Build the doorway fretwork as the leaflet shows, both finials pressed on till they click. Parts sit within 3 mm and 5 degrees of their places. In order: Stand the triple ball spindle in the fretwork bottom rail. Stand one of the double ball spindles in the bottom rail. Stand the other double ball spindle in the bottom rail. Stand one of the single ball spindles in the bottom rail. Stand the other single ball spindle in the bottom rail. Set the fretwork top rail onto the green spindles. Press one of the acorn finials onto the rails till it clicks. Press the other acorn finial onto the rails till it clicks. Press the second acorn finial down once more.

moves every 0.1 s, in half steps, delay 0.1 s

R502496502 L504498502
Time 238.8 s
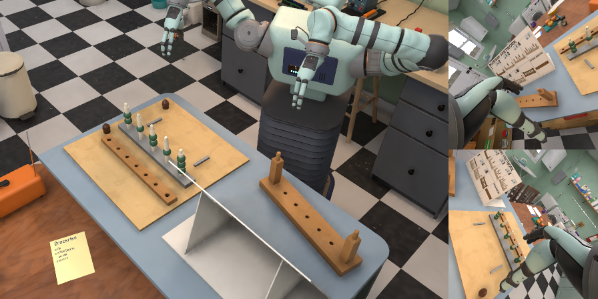C544 R470680548500600501461501408081t513490603i518589604m503590605e488651642 L561686495500600500539500592081t513510603i518411604m503410605e642651500

B501498496
L502496502 B504492484
B508484470
R492502502 B512477456
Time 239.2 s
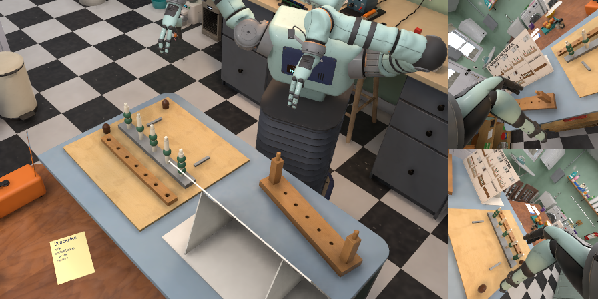C544 R467680552499600501458500409081t513490603i518589604m503590605e487651644 L556685496499600500542500591081t513510603i518411604m503410605e638651499

B515472444
B516467436
B517464432
B518464431
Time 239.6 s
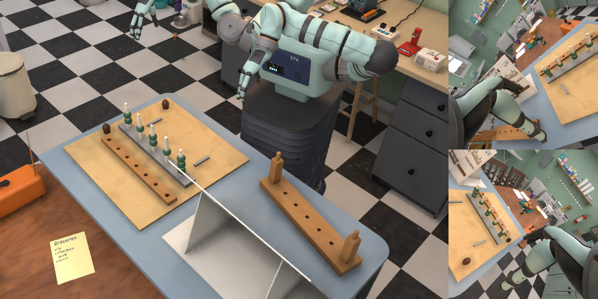C544 R443681575500600501443501418081t513490603i518589604m503590605e480651660 L520686504500600501557499582081t513510603i518411604m503410605e606652493

B517466434
R506496502 B515469440
B513474449
B510480462
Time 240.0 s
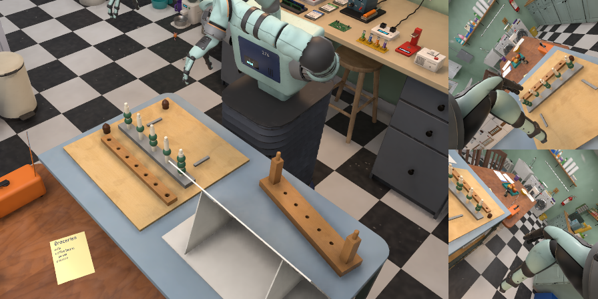C544 R423681606501600500428501431081t513490603i518589604m503590605e477651682 L485686521501600500572500569081t513510603i518411604m503410605e566651493

B506488477
B502495491
hold
hold
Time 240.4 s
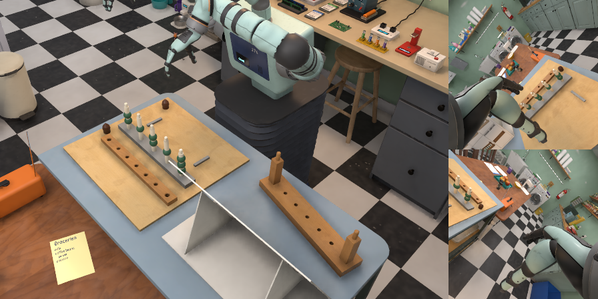C544 R419681616500600500424501435081t513490603i518589604m503590605e477651691 L476686528500600500576500565081t513510603i518411604m503410605e552651495

hold
hold
L498498502
hold
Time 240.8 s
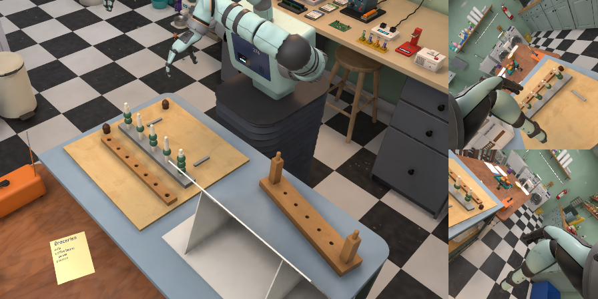C544 R419681615500600501424501435081t513490603i518589604m503590605e477651691 L476686528500600500576500565081t513510603i518411604m503410605e551651495

hold
hold
hold
L501502488t500497501i500503501m500503500
